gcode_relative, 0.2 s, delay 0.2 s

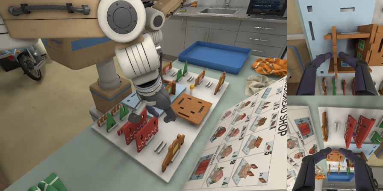R 474 -177 192, -1 34 -94, -100 0 1, 18, tips 0 -18 146, 0 17 146. L 258 80 92, -1 0 -100, 100 0 -1, 18, tips 0 17 146, 0 -17 146. Base. Camera 654 -454 528, -52 60 -61, 78 62 -7

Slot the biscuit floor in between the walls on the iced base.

T1 G91 G1 X0.0 Y0.0 Z0.0 A0.0 B0.0 C0.0 S18.8
T2 G91 G1 X-0.3 Y-0.4 Z13.8 A0.0 B0.0 C0.0 S19.0
T2 M100 (thumb) 0.0 1.8 -0.1
T2 M100 (index) 0.0 -1.3 0.0
